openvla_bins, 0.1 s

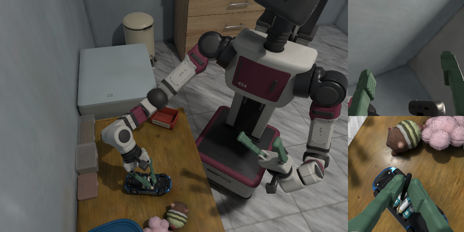R -85 234 845, 44 81 39, -85 52 -11, 7. L 229 66 641, -63 -64 -44, 53 6 -85, 100. Camera 909, 3 -65 -76

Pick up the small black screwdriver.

126 125 125 103 132 119 19 128 128 128 128 128 128 255
